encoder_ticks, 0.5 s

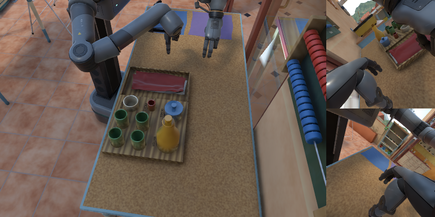R joints 35 65 -31 127 107 -76 -45, 420 -108 120, -3 5 -100, -25 97 5, 79, tips 17 -1 124, 28 94 125, 6 95 125, -13 40 67. L joints 84 40 -78 91 98 -47 -11, 594 -73 125, 0 0 -100, -27 96 0, 79, tips 17 1 124, 28 -94 125, 6 -95 125, -13 -40 67. Torso joints 598. Base. Camera 736 -952 836, -22 54 -81, 92 39 0
2450,2790,1696,3497,3265,1187,1537,79,17,-1,124,28,94,125,6,95,125,-13,40,67,3006,2509,1155,3083,3166,1515,1927,79,17,1,124,28,-94,125,6,-95,125,-13,-40,67,598,0,0,2048

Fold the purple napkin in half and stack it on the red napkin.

2586,2603,1535,3438,3103,1219,1683,79,17,-1,124,28,94,125,6,95,125,-13,40,67,2935,2647,1201,3102,3259,1472,1746,79,17,2,124,28,-95,125,6,-95,125,-13,-40,67,599,0,0,2048
